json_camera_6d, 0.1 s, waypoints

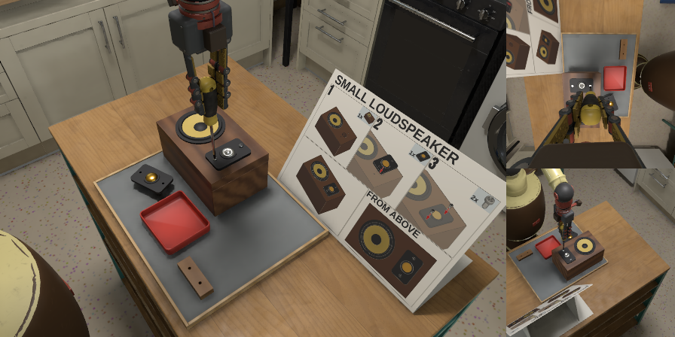R -82 -128 802, 0 68 74, -77 47 -43, 30. Camera 803, 0 -67 -74
{"arm": {"position": [-0.082, -0.128, 0.802], "rotation": [0.633, 0.570, -0.524, -0.774, 0.468, -0.426], "gripper": 0.030}}

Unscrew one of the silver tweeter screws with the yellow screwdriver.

{"arm": {"position": [-0.080, -0.128, 0.804], "rotation": [0.997, -0.058, 0.048, 0.075, 0.738, -0.670], "gripper": 0.021}}
